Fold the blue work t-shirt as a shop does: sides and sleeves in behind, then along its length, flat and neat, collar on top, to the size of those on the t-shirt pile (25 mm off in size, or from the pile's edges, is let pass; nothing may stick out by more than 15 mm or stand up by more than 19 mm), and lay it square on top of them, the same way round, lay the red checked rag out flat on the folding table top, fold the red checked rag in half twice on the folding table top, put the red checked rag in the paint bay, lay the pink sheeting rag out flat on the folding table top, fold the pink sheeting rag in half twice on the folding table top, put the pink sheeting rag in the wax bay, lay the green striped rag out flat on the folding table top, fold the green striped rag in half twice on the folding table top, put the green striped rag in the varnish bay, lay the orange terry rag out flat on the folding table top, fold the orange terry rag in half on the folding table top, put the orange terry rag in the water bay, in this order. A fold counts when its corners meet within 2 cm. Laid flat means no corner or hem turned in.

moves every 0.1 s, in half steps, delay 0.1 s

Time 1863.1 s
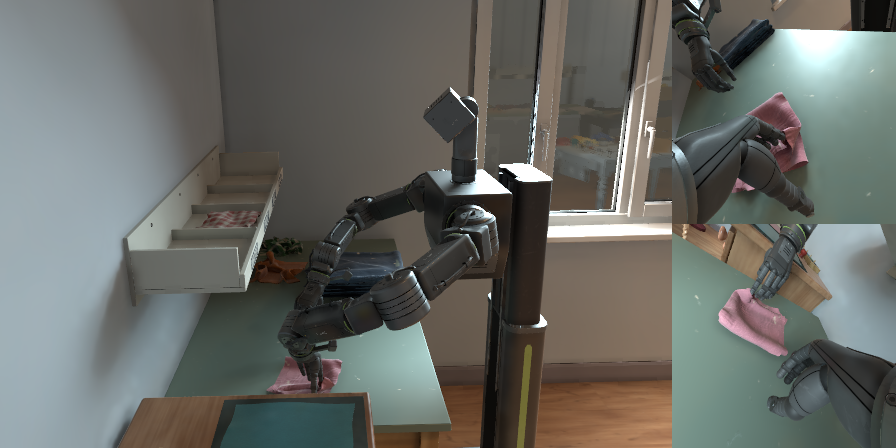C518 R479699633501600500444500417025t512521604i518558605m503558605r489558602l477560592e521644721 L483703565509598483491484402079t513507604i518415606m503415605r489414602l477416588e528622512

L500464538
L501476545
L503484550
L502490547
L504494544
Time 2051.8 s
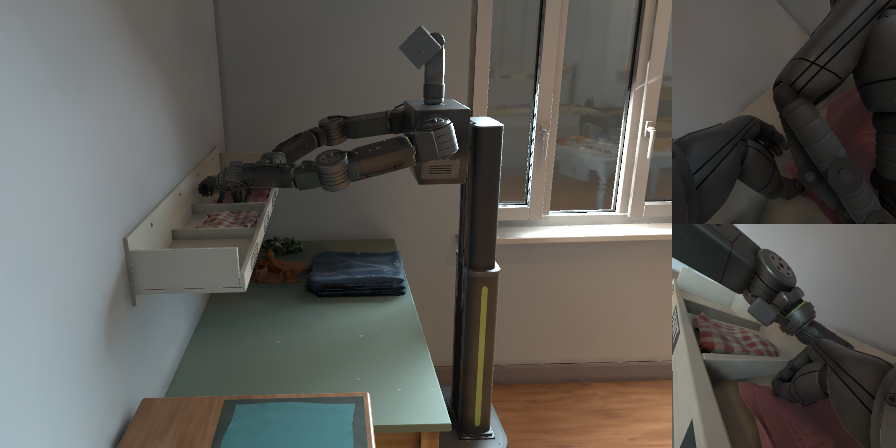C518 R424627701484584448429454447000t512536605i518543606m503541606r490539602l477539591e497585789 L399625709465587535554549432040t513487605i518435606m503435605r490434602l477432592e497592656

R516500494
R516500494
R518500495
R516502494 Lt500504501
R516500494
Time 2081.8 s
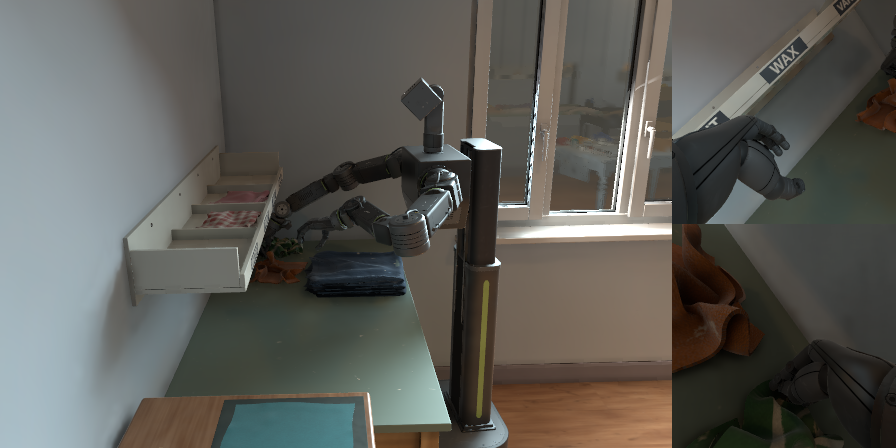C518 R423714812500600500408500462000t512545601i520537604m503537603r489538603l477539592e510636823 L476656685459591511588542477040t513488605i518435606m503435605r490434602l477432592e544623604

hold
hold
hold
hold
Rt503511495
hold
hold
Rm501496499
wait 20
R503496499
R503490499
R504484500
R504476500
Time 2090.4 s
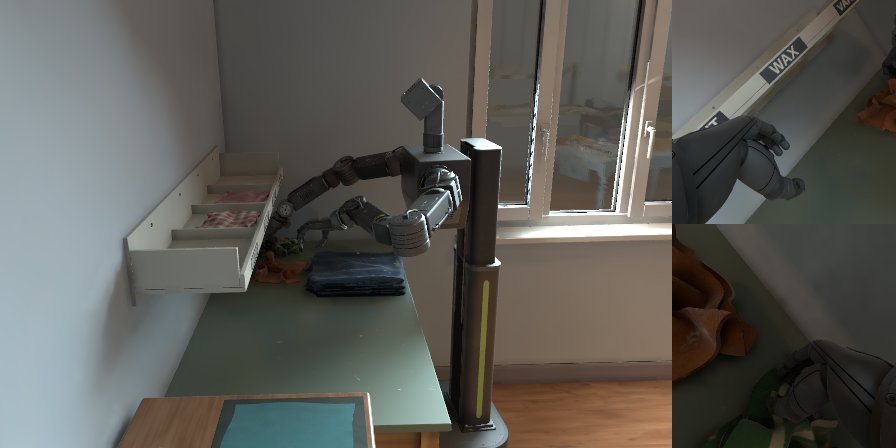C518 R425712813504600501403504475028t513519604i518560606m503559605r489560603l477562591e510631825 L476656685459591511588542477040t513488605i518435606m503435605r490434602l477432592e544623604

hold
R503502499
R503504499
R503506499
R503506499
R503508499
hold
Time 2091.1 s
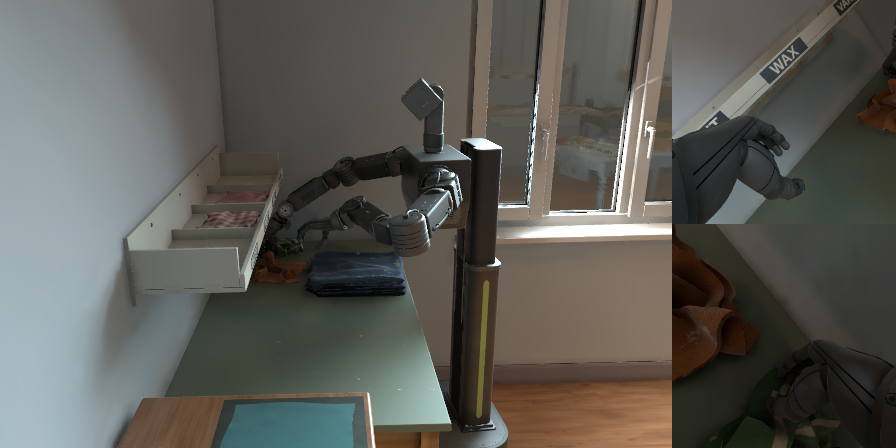C518 R425713813503600501403503475028t513519604i517559605m503559605r489560603l477562591e510632825 L476656684459591511588542477040t513488605i518435606m503435605r490434602l477432592e544623604

R503506499
Rm500501500
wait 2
R504504500t499500501
Ri501501500m500501501
hold
Ri501501500m500501501
Rt500500499
hold
Ri500502500m500502501
hold
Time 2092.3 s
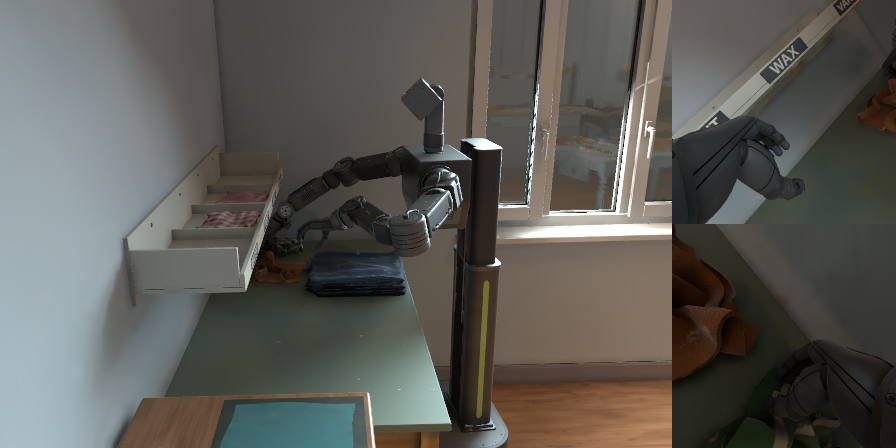C518 R425713813503600501403503475028t512519604i518560605m503560605r489560603l477562591e510632825 L476656685459591511588542477040t513488605i518435606m503435605r490434602l477432592e544623604

Rt500501500i500500501m500500501r500497500l500498500
R504504500t500504500i500497500m500496500r500494500l500495500
R506504501i500496500
R508504502t500504500i500495500m500495500r500494500l500495500
Rt500504500m500496500r500494500l500495500
R508504502i500496500m500496500r500494500
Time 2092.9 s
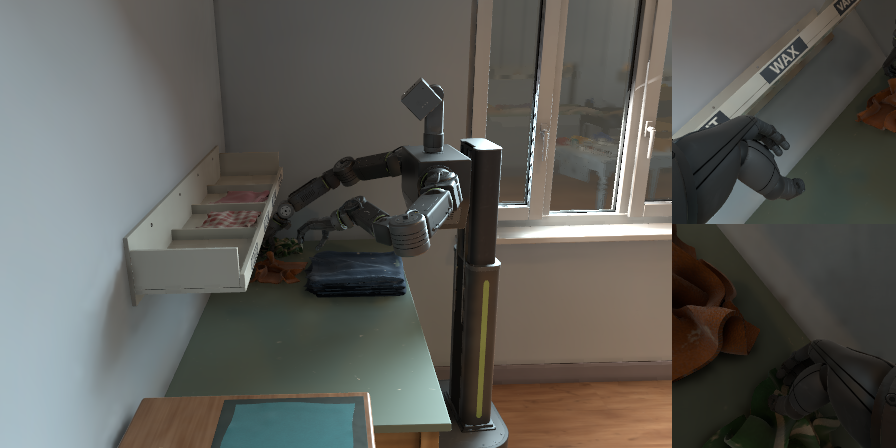C518 R426713813503600501403503475019t513523604i518555605m504554605r489552603l477555591e511632825 L476656684459591511588542477040t513488605i518435606m503435605r490434602l477432592e544623604

R508504502t500504500i500496500m500495500r500494499l500496500
R508504502t500504500i500496500r500493499l500496500
Rt500504500i500496500m500496500r500494500l500496500
Rt500505500i500496500m500496500r500495500l500496500
Rt500505500i500496500m500496500r500494500l500496500
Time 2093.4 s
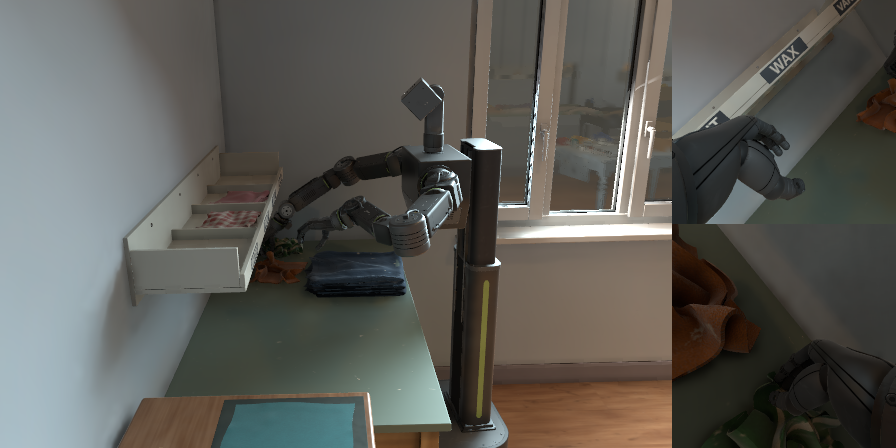C518 R426713814503600501403503475009t513528605i518549605m504549605r489543603l477549591e511632826 L476656685459591511588542477040t513488605i518435606m503435605r490434602l477432592e544623604

Rt500505500i500496500m500496500l500496500
Rt500505500i500496500m500496500l500496500
Rt500506499i500496500m500496500l500496500
Rt500507499i500495500m500496500l500495500
Rt500502499i500494499m500495500l501495500
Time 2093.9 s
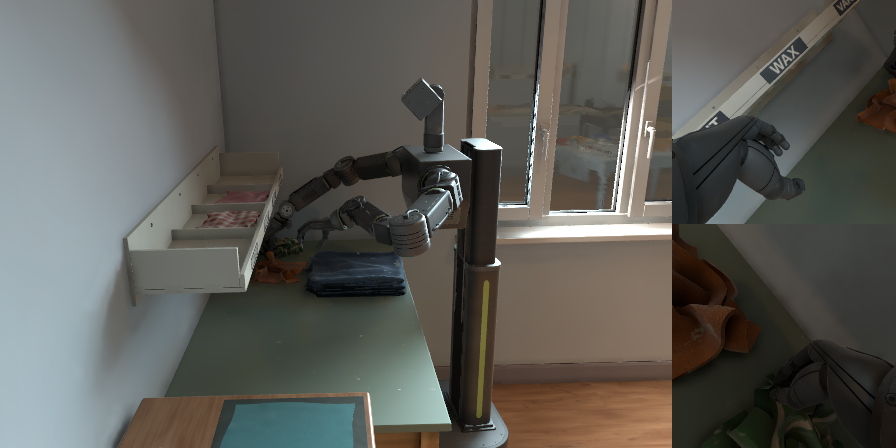C518 R426713814503600501403503475002t513530605i518545606m503544606r489539603l476542592e511631826 L476656685459591511588542477040t513488605i518435606m503435605r490434602l477432592e544623604

R504506500i500499499m500494499
Rt500506498i500497499m500498499
Rt500515495i499493497m500498498
Rt501523492i499489496m500496497
Rt502526490i499487495m501495497
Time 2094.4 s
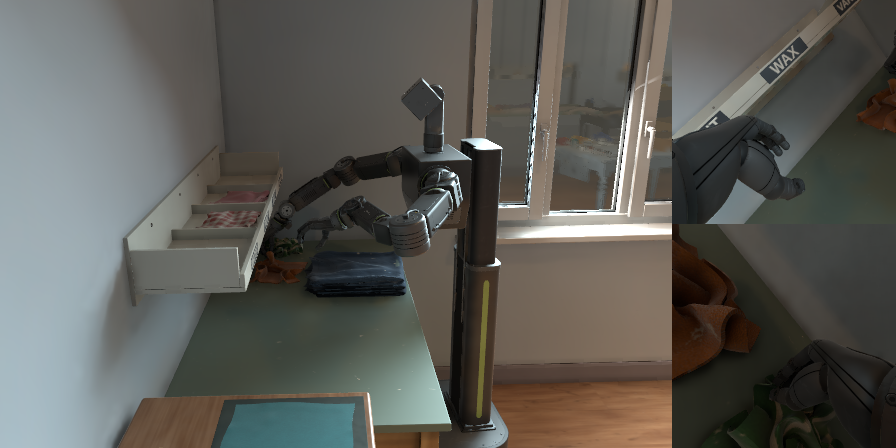C518 R426713814503600501403504475000t514531605i518543605m503542605r489539603l477539591e511631826 L476656685459591511588542477040t513488605i518435606m503435605r490434602l477432592e544623604

hold
Ri497488495m501494497
Rt500525489m500493496
Rm500493497
R502504501i498487494m500493497
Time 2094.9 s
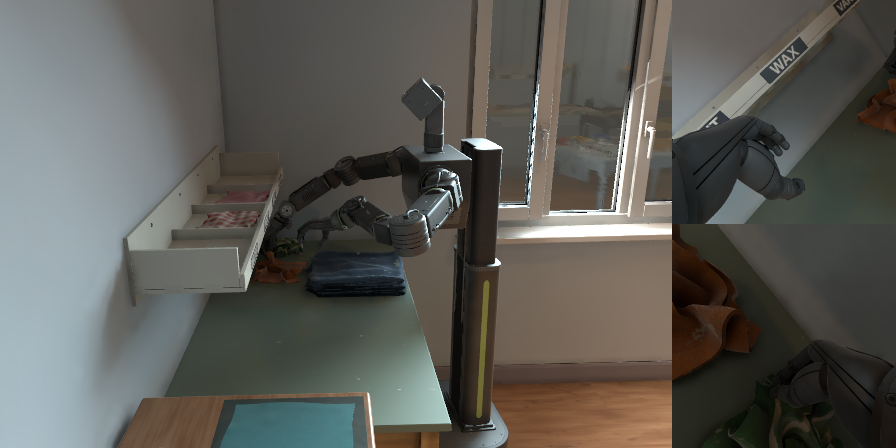C518 R426713813504600501403504475000t513532605i517543606m503543605r489539603l477539591e511631826 L476656684459591511588542477040t513488605i518435606m503435605r490434602l477432592e544623604

R502500501
R504494502
R505488503
R506482501
R507476499
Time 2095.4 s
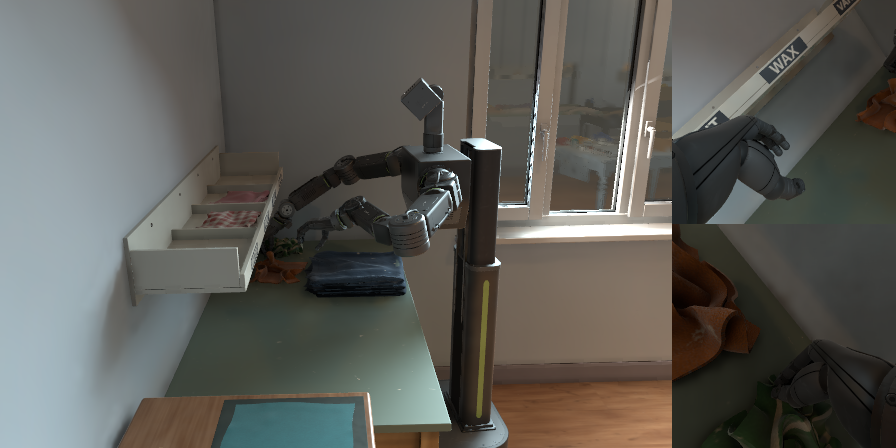C518 R427712814504600501403504475000t512533605i515544606m502543605r489539603l477539591e512630827 L476656685459591511588542477040t513488605i518435606m503435605r490434602l477432592e544623604

R505472498
R505474498
R504478500
R504482500
R504486500
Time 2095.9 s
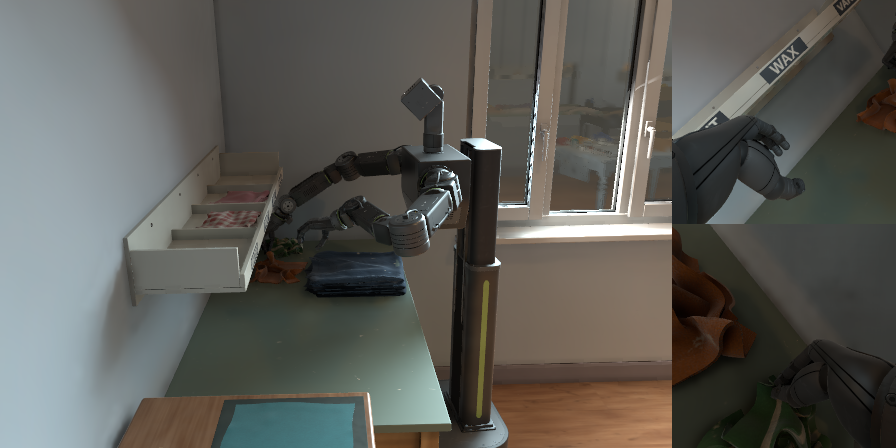C518 R427707814504600501403504475000t512533605i515544606m502543605r489539603l477539591e513627829 L476656685459591511588542477040t513488605i518435606m503435605r490434602l477432592e544623604

R504488500
R503492499
hold
hold
hold
R504490500499502502500
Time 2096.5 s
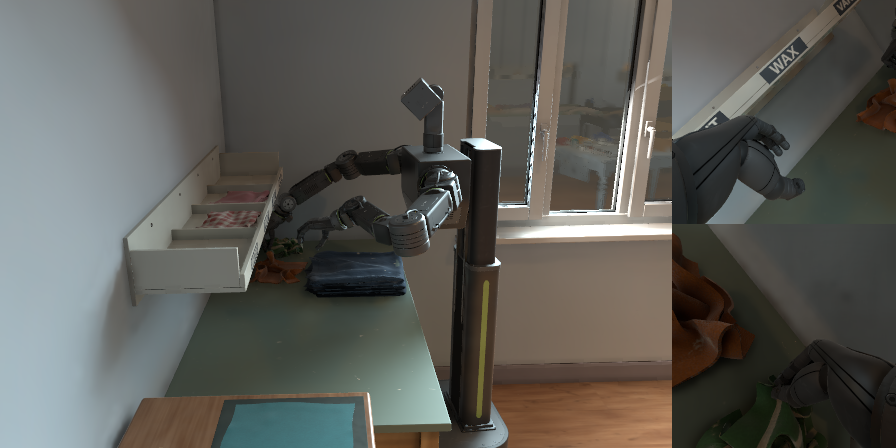C518 R427706814504600501403504475000t512533605i515544606m502543605r489539603l477539591e513626830 L476656685459591511588542477040t513488605i518435606m503435605r490434602l477432592e544623604

R506480501500504504500
R509464504498508510500
R513452506499510513500
R514444507497512516500
R513442506497512516500
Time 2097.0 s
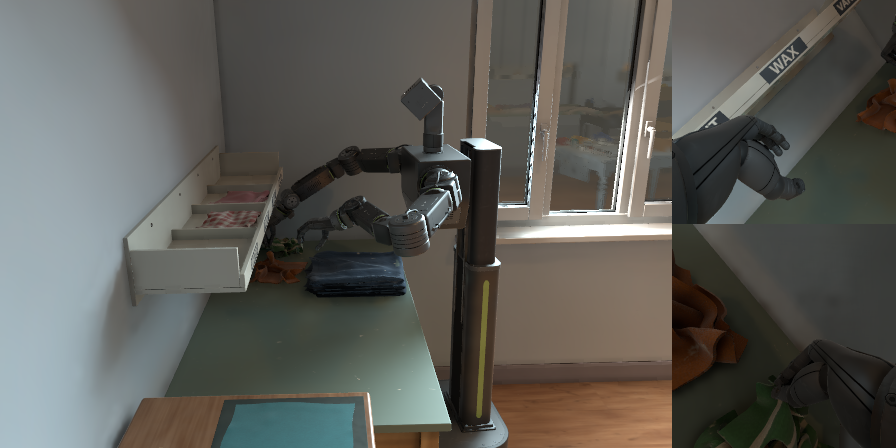C518 R429699815497600500402497480000t512533605i515544606m502543605r489539603l477539591e517621834 L476656685459591511588542477040t513488605i518435606m503435605r490434602l477432592e544623604

R511450505496510514500e524474524
R509462504498508510500e517482517
R507476503e511490510
R504486500e501496503
hold
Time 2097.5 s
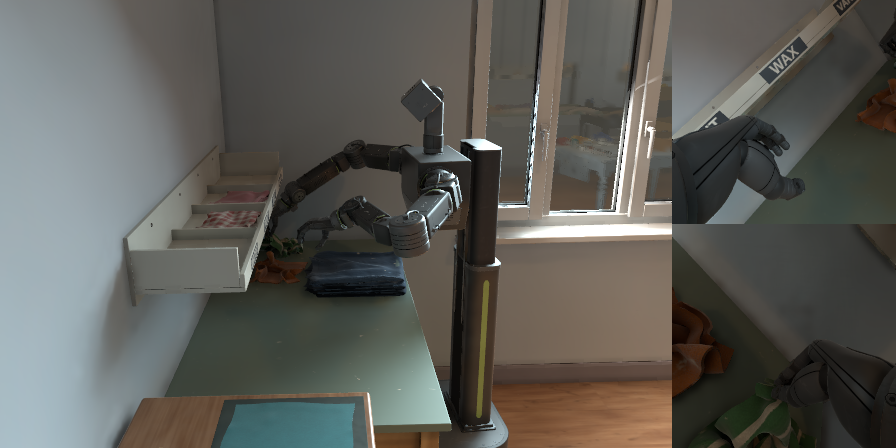C518 R430692816490600499402490486000t512533605i515544606m502543606r489539602l477539591e521617839 L476656685459591511588542477040t513488605i518435606m503435605r490434602l477432592e544623604

hold
hold
hold
B497502497
B487508490
B473517480
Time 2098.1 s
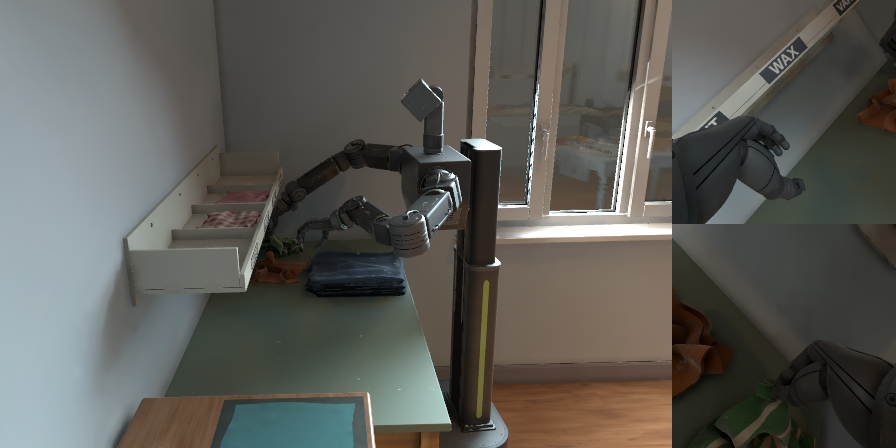C518 R431692816491600499401491486000t512533605i515544606m502543606r489539602l477539591e525617838 L476656685459591511588542476040t513488605i518435606m503435605r490434602l477432592e545623604

B461524471
B455529466
B454530465
B458527468
B467521475
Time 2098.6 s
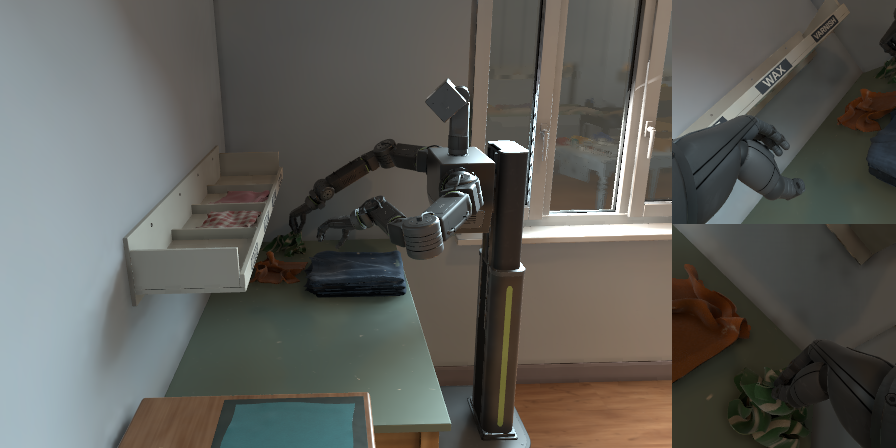C518 R468691821490599500401490498000t512533605i515544606m502543606r489539602l477539591e561617832 L498655685460590516584543466040t513488605i518435606m503435605r490434602l477432592e554623597

B479513484
hold
hold
hold
hold
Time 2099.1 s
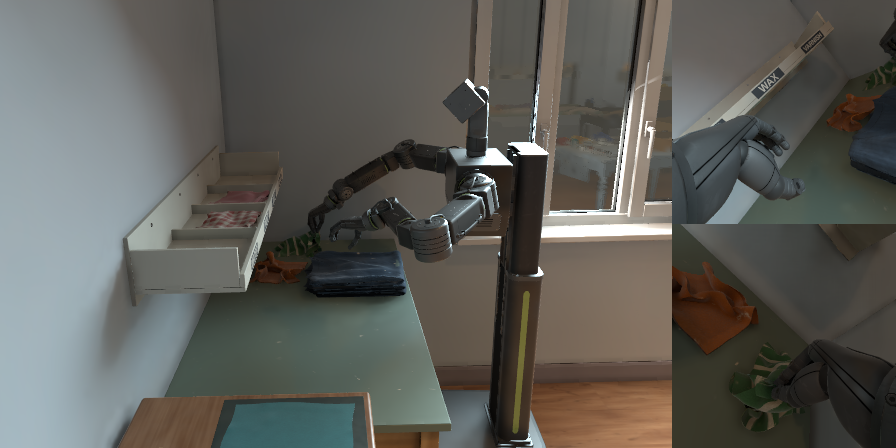C518 R475692822491600500400491501000t512533605i515544606m502543606r489539602l477539591e569617830 L500656686462591517583542463040t513488605i518435606m503435605r490434602l477432592e556623595

hold
hold
hold
hold
hold
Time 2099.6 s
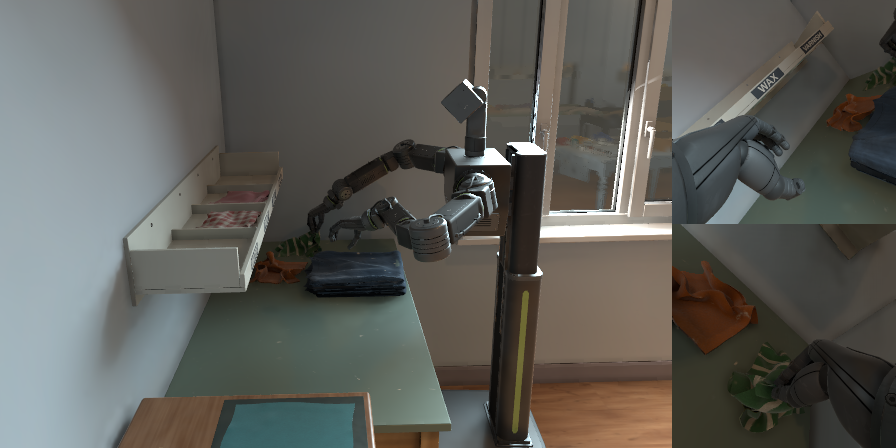C518 R476692822490600500400490501000t512533605i515544606m502543606r489539602l477539591e569617830 L501656685461591517583542463040t513488605i518435606m503435605r490434602l477432592e556623595

R503494499 L503494499
R503484499e498488499 L504486497e500488500
R503472499e496476498 L503474499e500476500
R503460499e496462498 L503462499e499462502
R503450499e496450498 L503450499e499450502
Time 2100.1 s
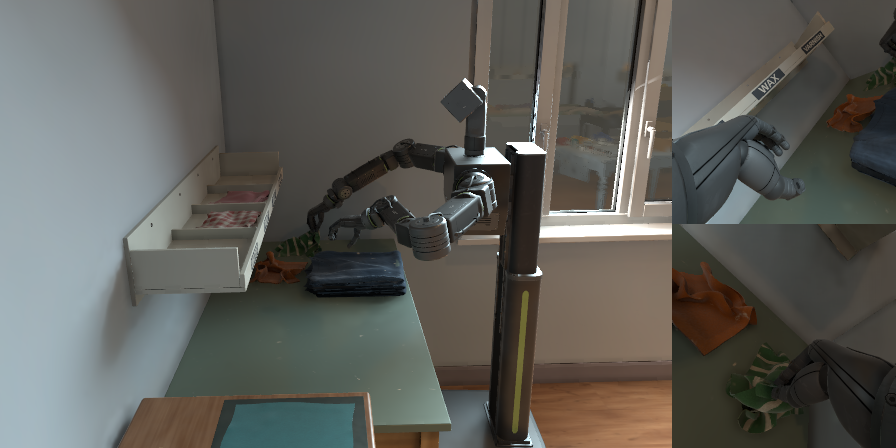C518 R475689822490600500400490501000t512533605i515544606m502543606r489539602l477539591e570614830 L501653685461591517583542463040t513488605i518435606m503435605r490434602l477432592e556620595

R503440499e496444498 L503440499e497442501
R504432497e500442500 L503432499e497440501
R504434497e500444500 L503436499e497444501
R502442496e498450499 L501444498e500450500
R501444498e496448498 L501444498e500448500
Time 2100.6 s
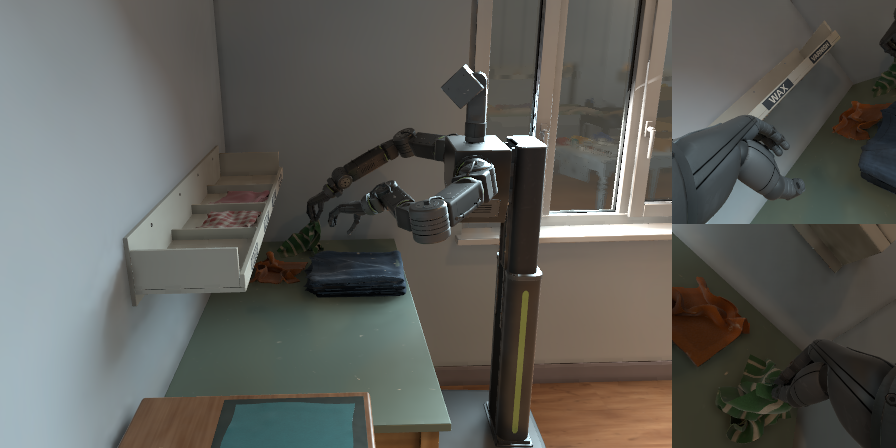C518 R476677822490600500400490501000t512533605i515544606m502543606r489539602l477539591e570602831 L501641685461591517583542463040t513488605i518435606m503435605r490434602l477432592e556608595

R501444498e496446498 L501444498e499444502
R503440499e496442498 L503442499e499442502
R503440499e496442498 L503442499e499442502
R503438499e496442498 L503440499e499442502
R503440499e496442498 L503440499e499440502
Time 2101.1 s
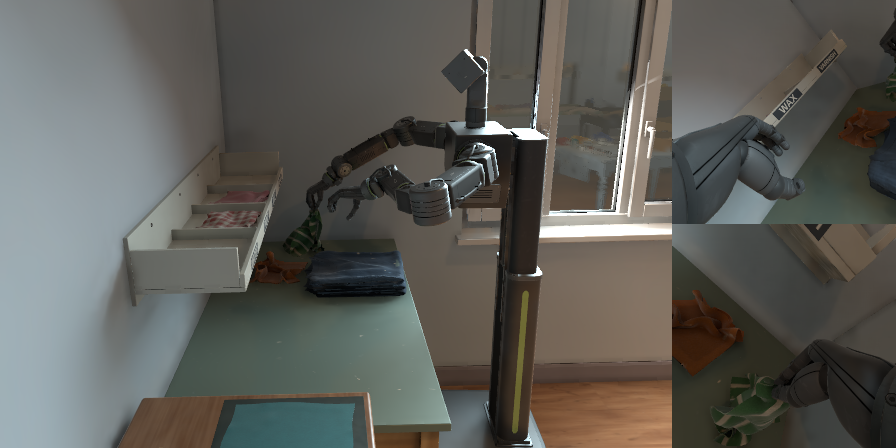C518 R475665822490600500400490501000t512533605i515544606m502543606r489539602l477539591e570591831 L501629685461591517583542463040t513488605i518435606m503435605r490434602l477432592e556596595

R503436499e496440498 L503438499e499440502
R503438499e496440498 L503438499e499440502
R502436496e496440498 L503438499e499440502
R502440496e495442497 L503442499e499440502
R502438496e496440498 L503440499e500440500
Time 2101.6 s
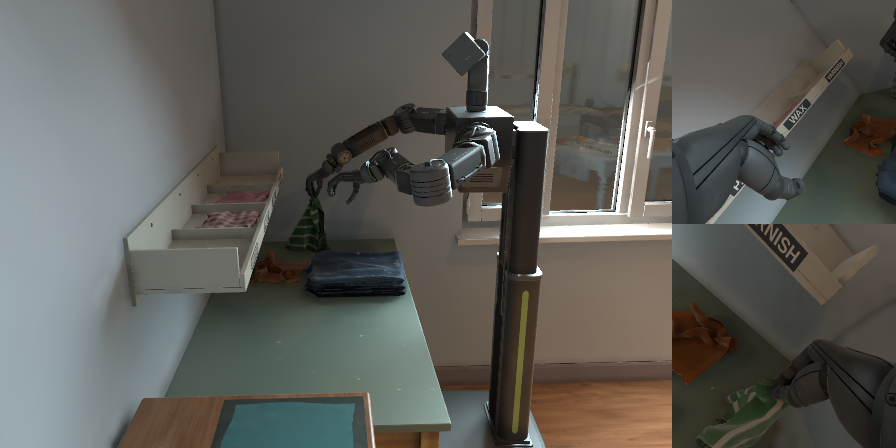C518 R475652822490600500400490501000t512533605i515544606m502543606r489539602l477539591e570578831 L501615686461591517583542463040t513488605i518435606m503435605r490434602l477432592e556584595

R503438499e496440498 L503438499e500440500
R503438499e496440498 L503438499e500440500
R503440499e496440498 L504440497e500440500
R503444499e495444497 L504446497e500444500
R503452499e493448497 L501452498e499448502
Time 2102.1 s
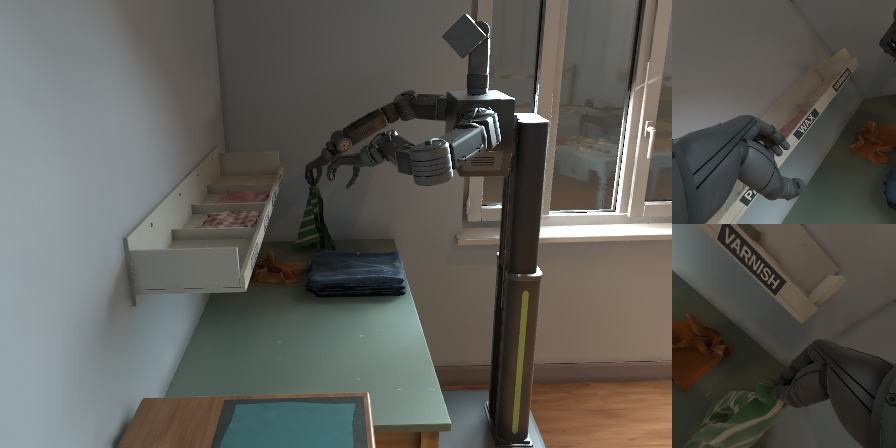C518 R475640822490600500400490501000t512533605i515544606m502543606r489539602l477539591e570566831 L501603685461591517583542463040t513488605i518435606m503435605r490434602l477432592e556572595

R504462497e493458497 L501464498e499458502
R504476497 L501476498
L503488499
hold
hold
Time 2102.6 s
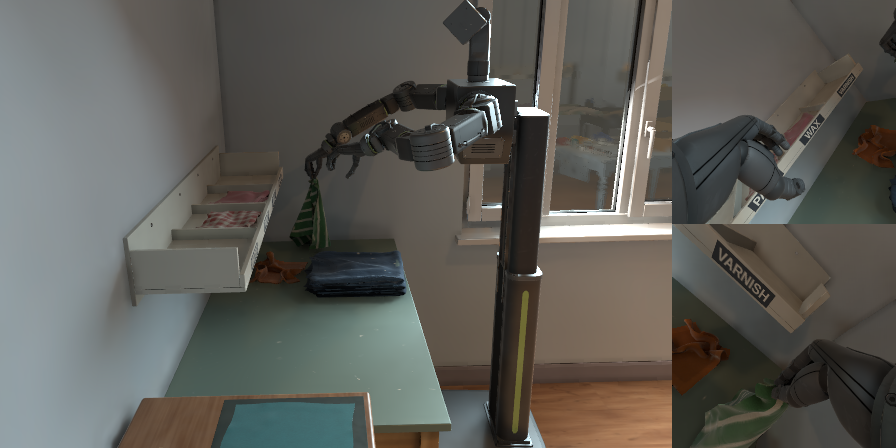C518 R475635822490600500400490501000t512533605i515544606m502543606r489539602l477539591e569560830 L501599685461591517583542463040t513488605i518435606m503435605r490434602l477432592e556566595

hold
hold
hold
hold
hold
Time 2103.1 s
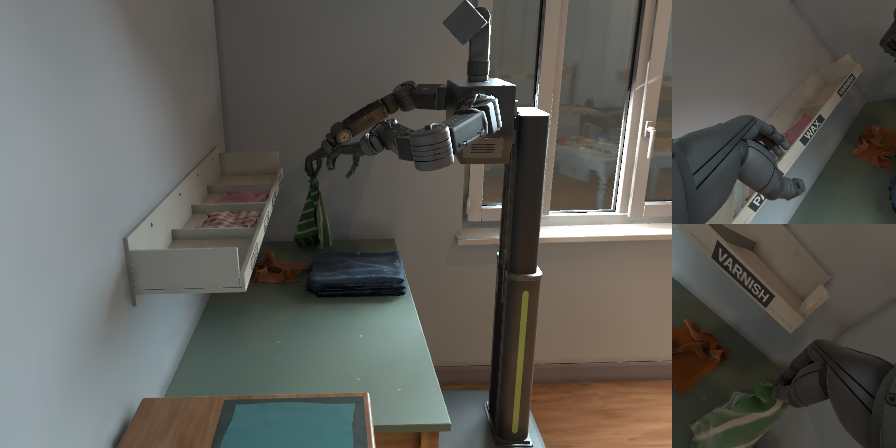C518 R475635822490600500400490501000t512533605i515544606m502543606r489539602l477539591e570560830 L501599685461591517583542463040t513488605i518435606m503435605r490434602l477432592e556566595

hold
hold
hold
hold
hold
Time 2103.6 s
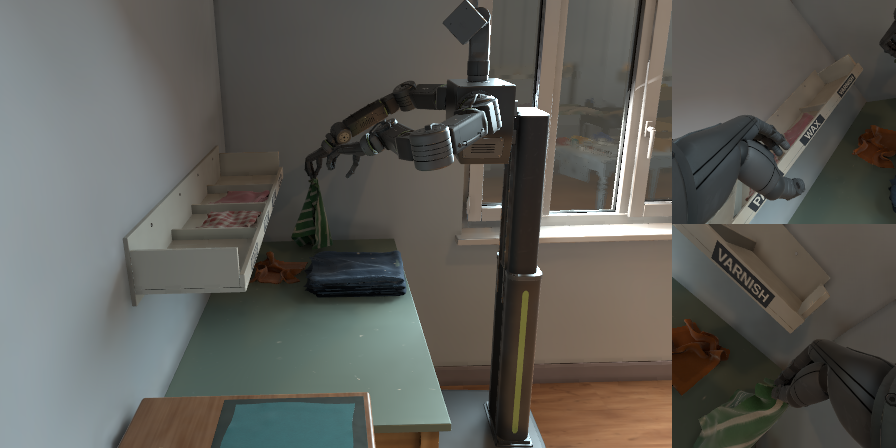C518 R475635822490600500400490501000t512533605i515544606m502543606r489539602l477539591e570560830 L501599685461591517583542463040t513488605i518435606m503435605r490434602l477432592e556566595

hold
hold
hold
hold
hold
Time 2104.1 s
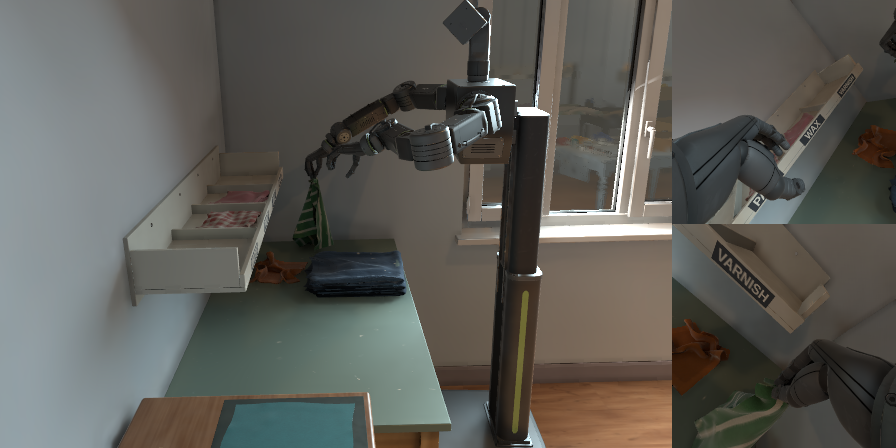C518 R475635822490600500400490501000t512533605i515544606m502543606r489539602l477539591e570560830 L501599685461591517583542463040t513488605i518435606m503435605r490434602l477432592e556566595

hold
hold
hold
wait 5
R503492499500500504500
R505484498501502507500
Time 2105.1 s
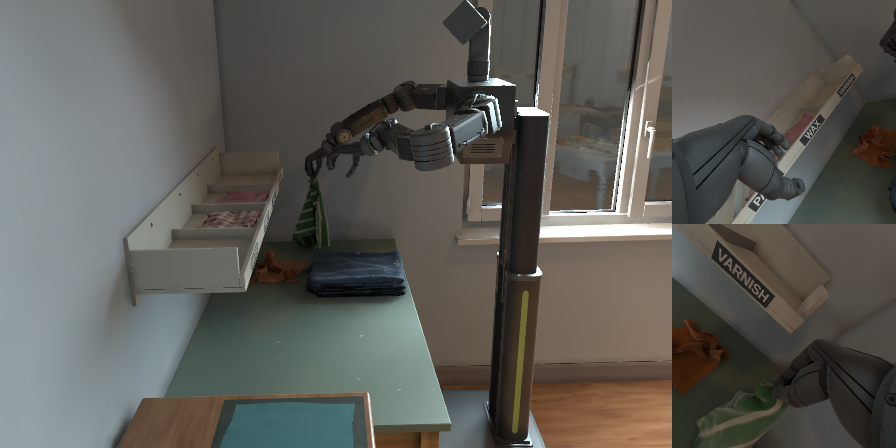C518 R475635822490599500401490501000t512533605i515544606m502543606r489539602l477539591e570560831 L501599685461591517583542463040t513488605i518435606m503435605r490434602l477432592e556566595

R510474498500504513500
R512464497500504518500
R516454499502506525500
R517446497502506529500
R515440496502508534500
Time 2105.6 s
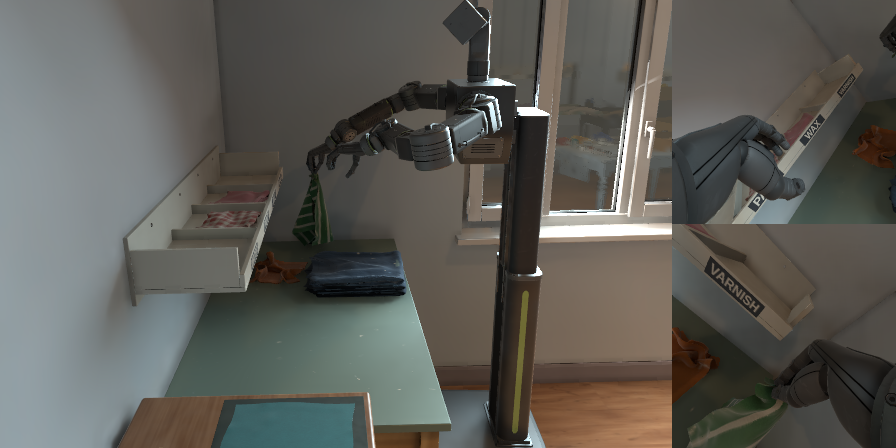C518 R477628822477597502403477504000t512533605i515544606m502543606r489539602l477539591e578561834 L501599685461591517583542463040t513488605i518435606m503435605r490434602l477432592e556566595

R515438496502508534500
R514438493504508535500
R514438493504508535500
R514438493504508535500
R514438493504506535500
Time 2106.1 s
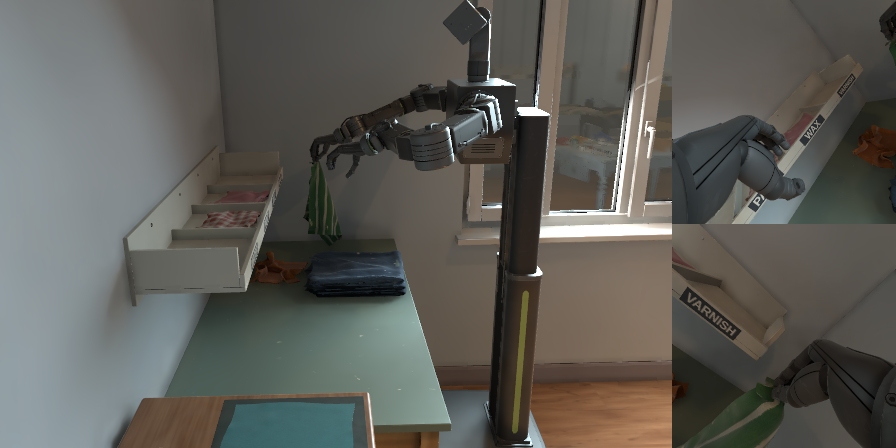C518 R479615821454589506412454509000t512533605i515544606m502543606r489539602l477539591e588563837 L501599685461591517583542463040t513488605i518435606m503435605r490434602l477432592e556566595

R513438495504508535500
R511436494504508535500
R511436494504506535500
R511436494504506535500
R512436493506506534500
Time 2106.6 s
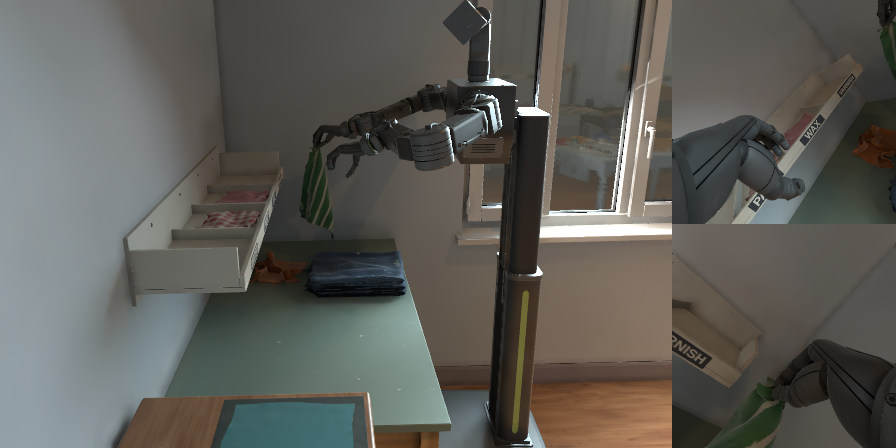C518 R480602821435575511426434512000t512533605i515544606m502543606r489539602l477539591e594564839 L501599685461591517583542463040t513488605i518435606m503435605r490434602l477432592e556566595

R511436492506504534500
R510438489508504535500
R510440489506504534500
R510446489507504532500
R509452491506502529500
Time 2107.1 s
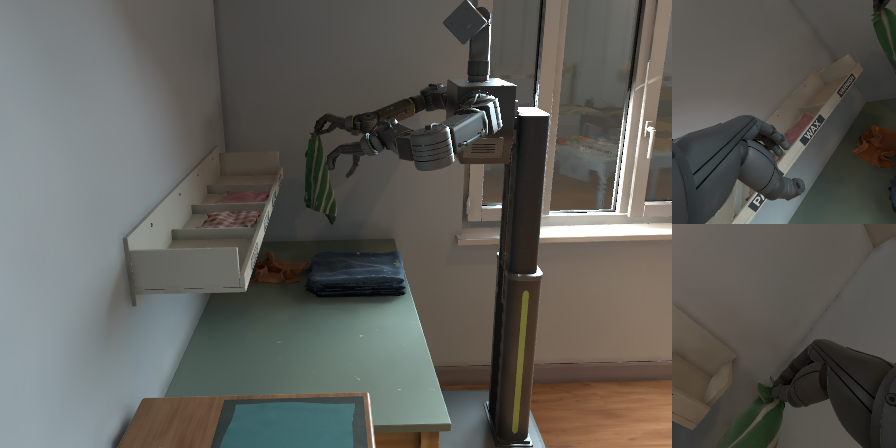C518 R482588819418555517446416510000t512533605i515544606m502543606r489539602l477539591e597563839 L501599685461591517583542463040t513488605i518435606m503435605r490434602l477432592e556566595

R508464493505502522500
R507474494504502515500
R504484495
R504490497500500504500
hold
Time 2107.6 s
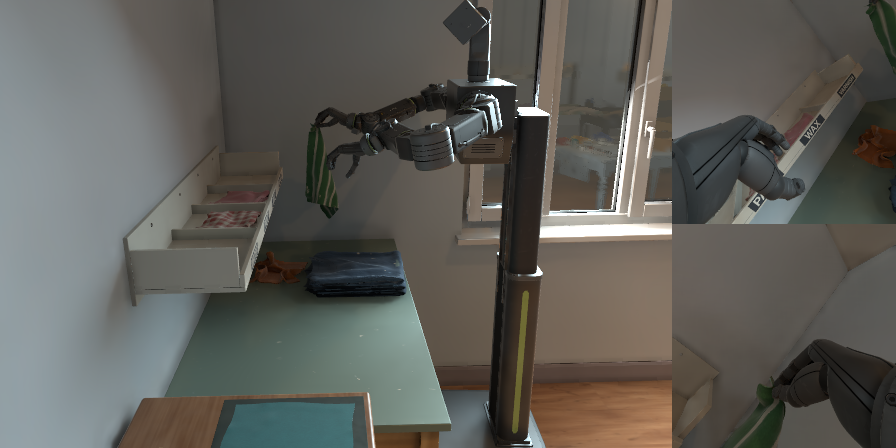C518 R482583819414548518453412509000t512533605i515544606m502543606r489539602l477539591e597563839 L501599685461591517583542463040t513488605i518435606m503435605r490434602l477432592e556566595

hold
hold
hold
hold
hold
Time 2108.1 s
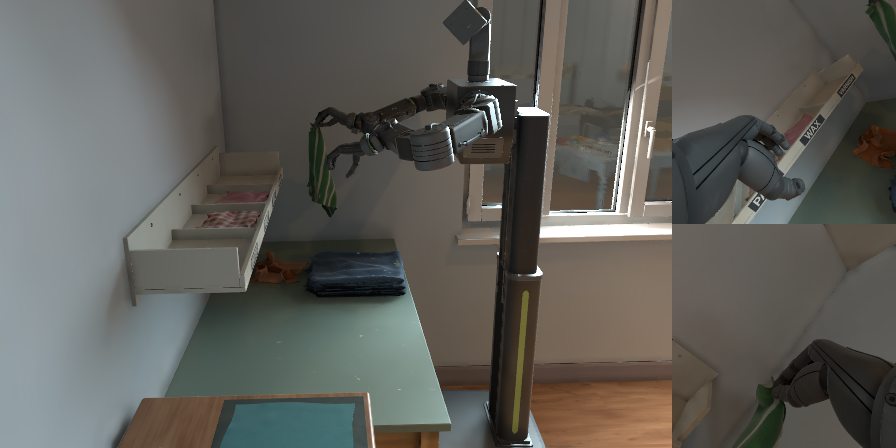C518 R482583819414547518454412509000t512533605i515544606m502543606r489539602l477539591e597563839 L501599685461591517583542463040t513488605i518435606m503435605r490434602l477432592e556566595

hold
hold
hold
hold
hold
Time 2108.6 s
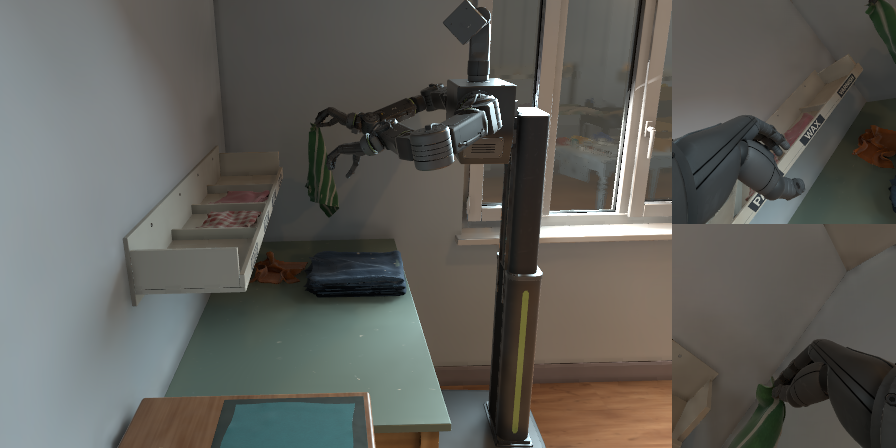C518 R482583819414547518454412509000t512533605i515544606m502543606r489539602l477539591e597563839 L501599685461591517583542463040t513488605i518435606m503435605r490434602l477432592e556566595

hold
hold
hold
hold
hold
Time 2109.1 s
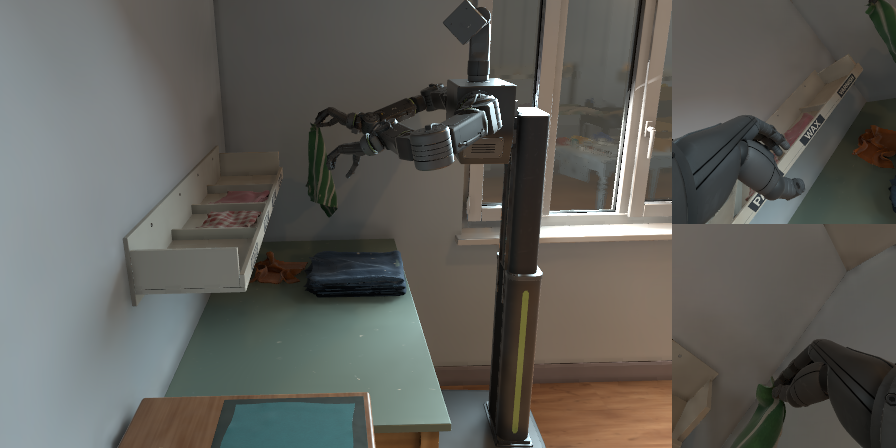C518 R482583819414547518454412509000t512533605i515544606m502543606r489539602l477539591e597563839 L501599685461591517583542463040t513488605i518435606m503435605r490434602l477432592e556566595

hold
hold
hold
hold
hold
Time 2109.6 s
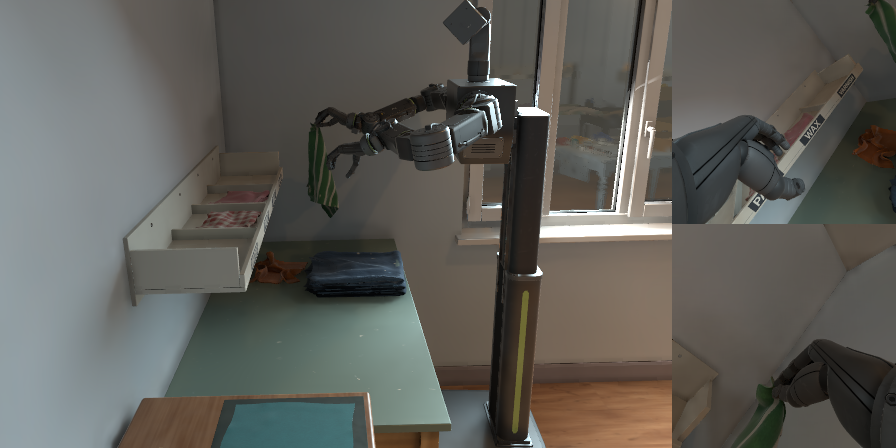C518 R482583819414547518454412509000t512533605i515544606m502543606r489539602l477539591e597563839 L501599685461591517583542463040t513488605i518435606m503435605r490434602l477432592e556566595

hold
hold
hold
hold
hold
hold
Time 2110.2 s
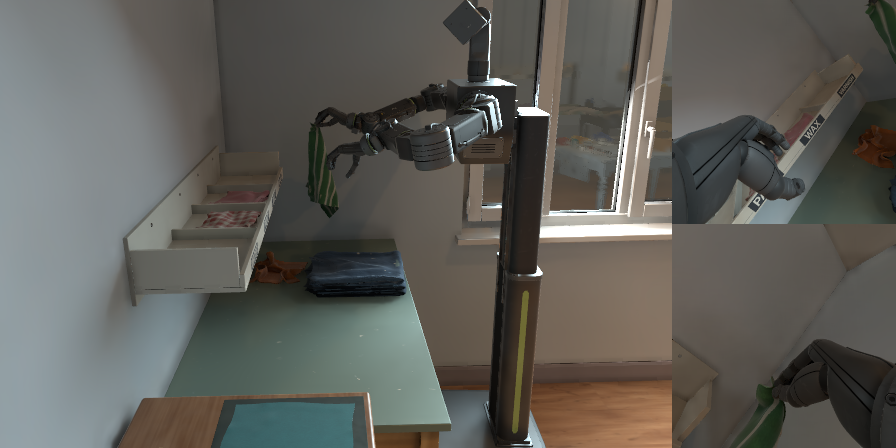C518 R482583819414547518454412509000t512533605i515544606m502543606r489539602l477539591e597563839 L501599685461591517583542463040t513488605i518435606m503435605r490434602l477432592e556566595

hold
hold
hold
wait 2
B499501500
B496505501
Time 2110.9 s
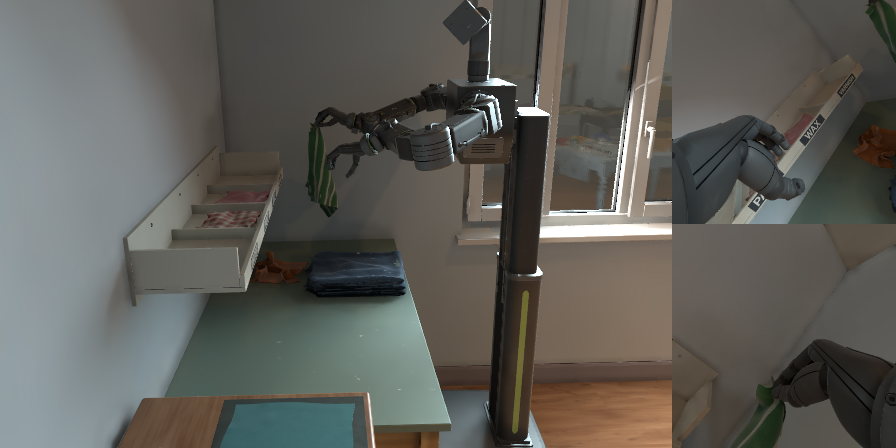C518 R482584818414547518454412509000t512533605i515544606m502543606r489539602l477539591e597563839 L501599685461591517583542463040t513488605i518435606m503435605r490434602l477432592e556566595

B490511501
B483518502
B476525503
B470532504
B465537505
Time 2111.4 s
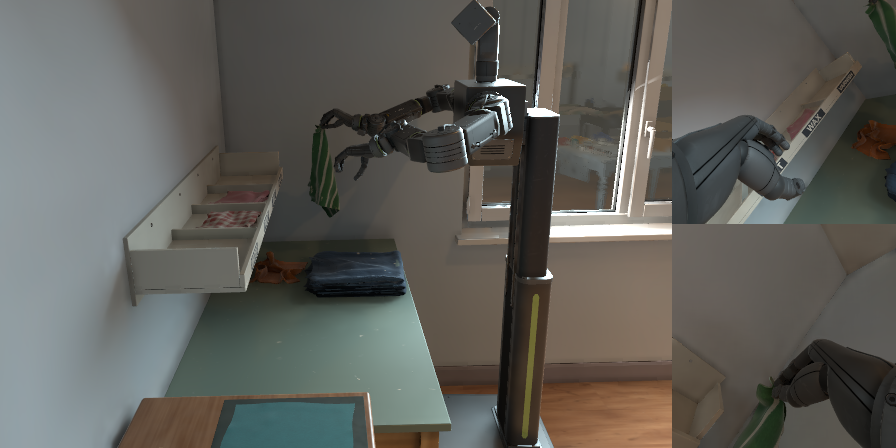C518 R492583804413547517454412509000t512533605i515544606m502543606r489539602l477539591e605563828 L513599671461591516583542464040t513488605i518435606m503435605r490434602l477432592e567566583

B460542506
B457546506
B454549506
B452550506
B451551507
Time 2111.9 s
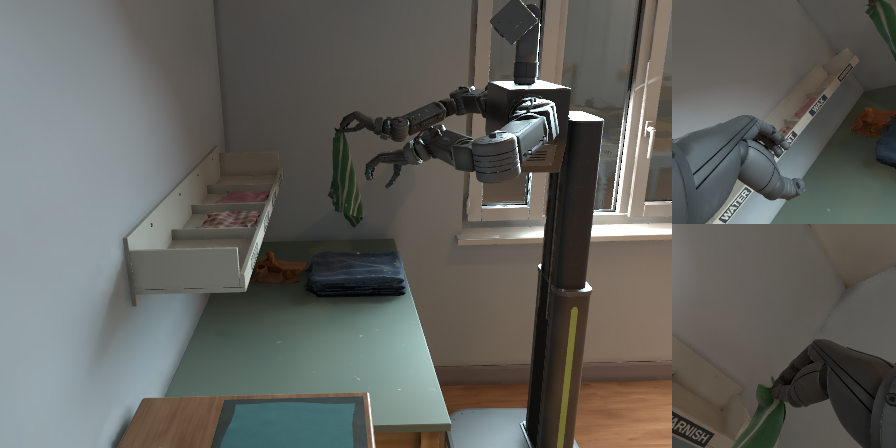C518 R512583774413547515453412508000t512533605i515544606m502543606r489539602l477539591e624563801 L536599642461591516584542466040t513488605i518435606m503435605r490434602l477432592e591566556

R504498497 B452551507
B453550507
B455548506
B458545506
B462540505
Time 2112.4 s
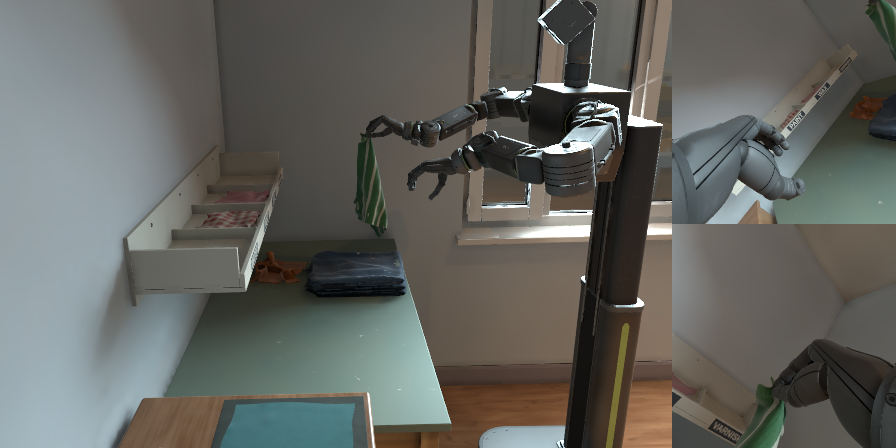C518 R533583744413547513453412506000t512533605i515544606m502543606r489539602l477539591e644563774 L560599612460591515585542468040t513488605i518435606m503435605r490434602l477432592e617566528

B467535504
B472530504
B478523503
B484516502
B491509501
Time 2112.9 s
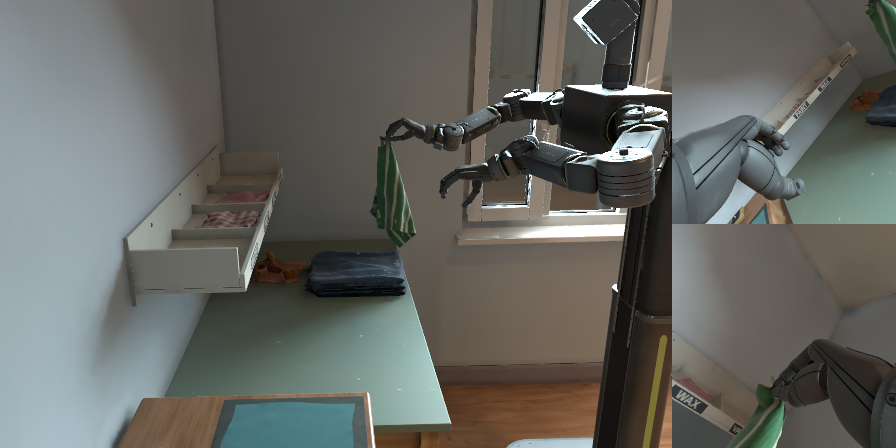C518 R544583730413547512453412506000t512533605i515544606m502543606r489539602l477539591e656564759 L572599598460590515585543469040t513488605i518435606m503435605r490434602l477432592e632566513

hold
hold
hold
hold
hold
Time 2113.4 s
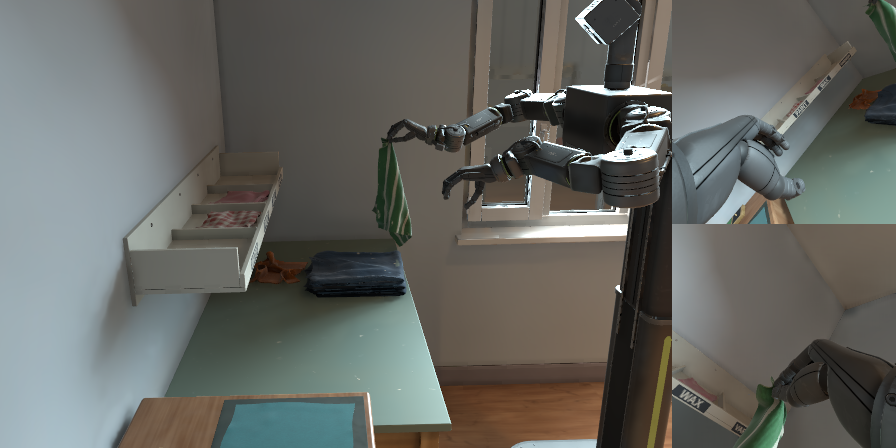C518 R543584730413547512453412506000t512533605i515544606m502543606r489539602l477539591e657563758 L572599599460591514585542469040t513488605i518435606m503435605r490434602l477432592e633566512

L507498494
hold
hold
hold
hold
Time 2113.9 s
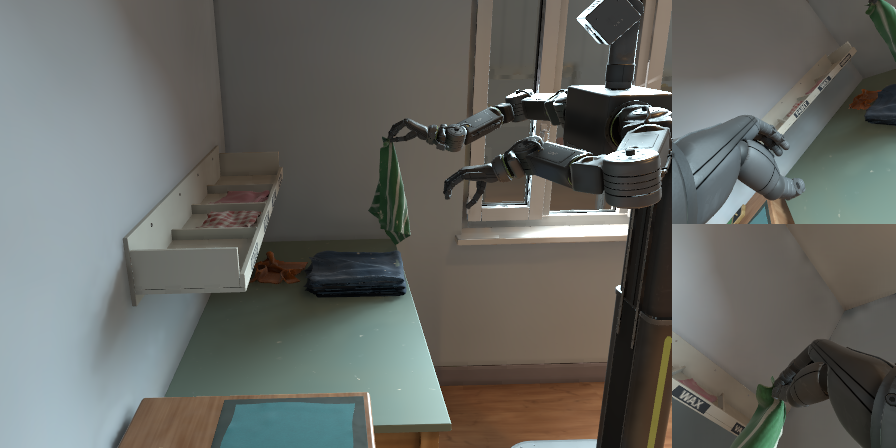C518 R544584730413547512453412506000t512533605i515544606m502543606r489539602l477539591e657563758 L572599598460591514585542469040t513488605i518435606m503435605r490434602l477432592e633566512

hold
hold
hold
hold
hold
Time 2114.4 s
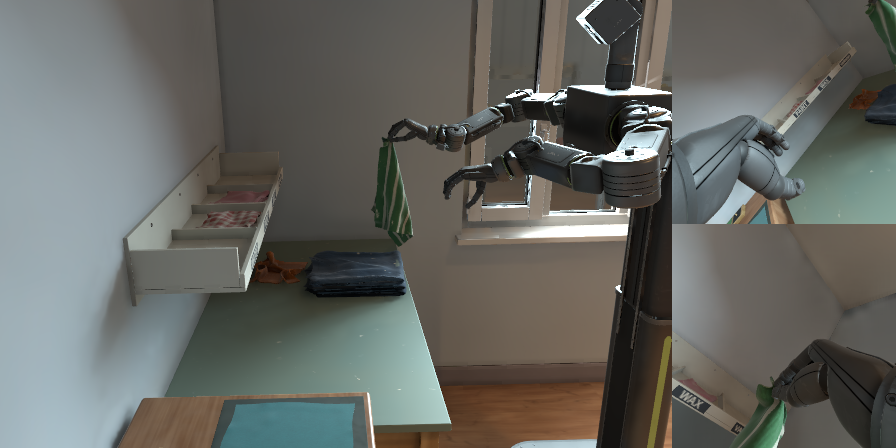C518 R544583730413547512453412506000t512533605i515544606m502543606r489539602l477539591e657563758 L572599598460591514585542469040t513488605i518435606m503435605r490434602l477432592e633566512

hold
hold
hold
hold
hold
